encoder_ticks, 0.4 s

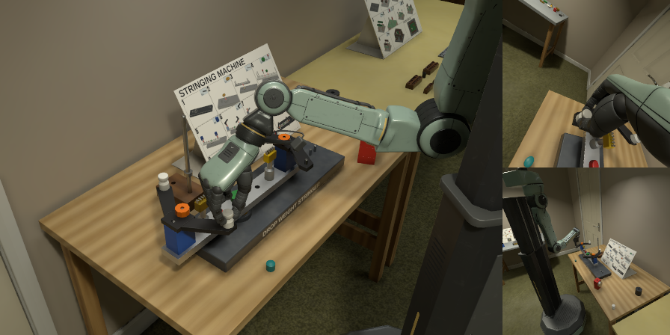R joints -74 1 104 27 -76 -43, 106 475 194, -3 2 -100, -46 89 4, 3, tips 20 41 148, 21 72 149, 8 54 75, -14 51 67. Torso joints 819. Base. Camera -672 580 895, 79 -16 -59, -19 -98 1
1209,2059,3231,2358,1178,1562,3,20,41,148,21,72,149,8,54,75,-14,51,67,819,0,0,2048

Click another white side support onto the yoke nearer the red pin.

1209,2058,3223,2359,1185,1558,0,23,64,140,25,50,141,8,54,75,-14,51,68,819,0,0,2048
